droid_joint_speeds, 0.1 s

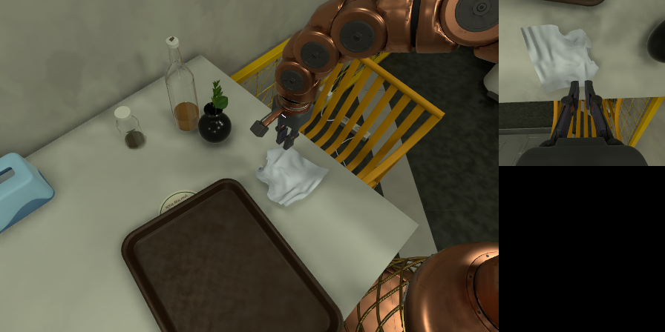R joints -25 11 17 20 -31 22 -71, 589 68 107, 0 0 -100, 100 -1 0, 10. Torso joints 505. Camera 349 450 718, 35 -38 -86, -70 -71 4

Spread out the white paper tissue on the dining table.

[0.12, 0.00, -0.07, 0.06, 0.09, -0.08, 0.66, 0.92, 0.000]
